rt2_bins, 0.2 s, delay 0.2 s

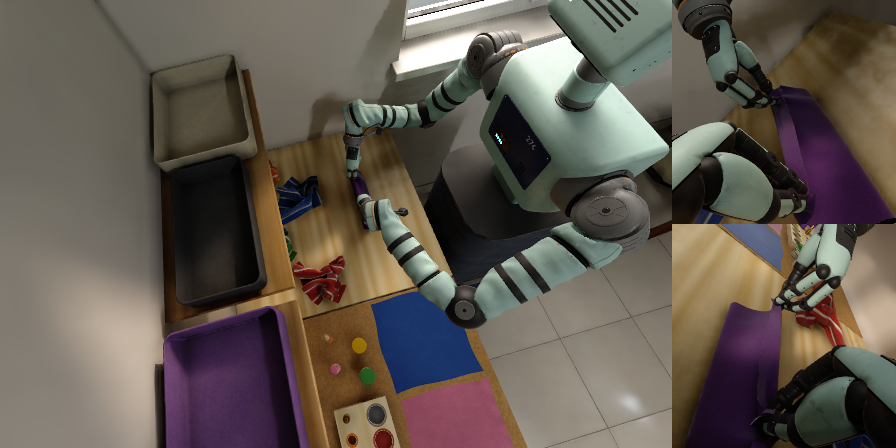R 421 -212 77, 0 0 -100, 48 88 0, 0, tips 12 35 104, 16 46 105, 3 39 105. L 427 -61 83, 0 0 -100, -17 99 0, 0, tips 12 -34 105, 19 -41 105, 3 -39 105. Base. Camera 568 332 955, -4 -40 -92, -96 25 -7

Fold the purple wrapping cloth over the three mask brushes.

0 134 127 122 128 127 124 253 128 128 128 128 128 128 128 128 128 134 128 121 128 128 134 255 128 128 128 128 128 128 128 128 128 128 128 128
